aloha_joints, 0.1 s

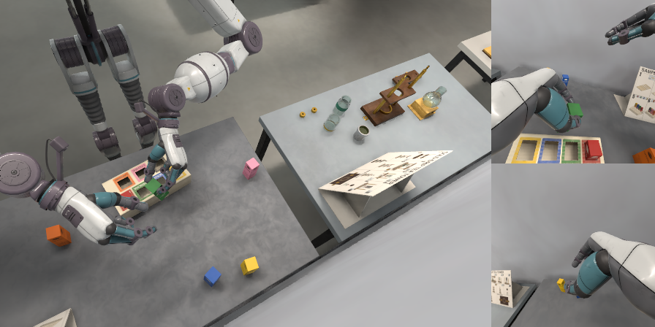R joints 109 54 -116 111 10 -17 140, 734 -82 357, 17 76 -62, 98 -7 19, 24, tips 22 27 153, 22 88 155, 8 55 93. L joints 38 40 -56 126 3 -61 109, 589 -15 187, 28 -67 -69, -94 -35 -4, 17, tips 21 -32 153, 23 -84 154, 9 -56 79. Torso joints 550. Base. Camera 978 -81 1049, -34 35 -88, 49 86 15
[0.659, 0.692, -0.975, 2.191, 0.051, -1.062, 1.897, 0.14, 0.021, -0.032, 0.153, 0.023, -0.084, 0.154, 0.009, -0.056, 0.079, 1.901, 0.949, -2.023, 1.937, 0.169, -0.295, 2.435, 0.20, 0.022, 0.027, 0.153, 0.022, 0.088, 0.155, 0.008, 0.055, 0.093, 0.550, 0.000, 0.000, 0.000]

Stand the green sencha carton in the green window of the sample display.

[0.700, 0.714, -1.043, 2.193, 0.169, -0.956, 1.797, 0.01, 0.022, -0.042, 0.151, 0.025, -0.074, 0.153, 0.009, -0.055, 0.080, 1.903, 0.949, -2.024, 1.938, 0.170, -0.295, 2.435, 0.20, 0.022, 0.027, 0.153, 0.023, 0.087, 0.155, 0.008, 0.055, 0.093, 0.550, 0.000, 0.000, 0.000]
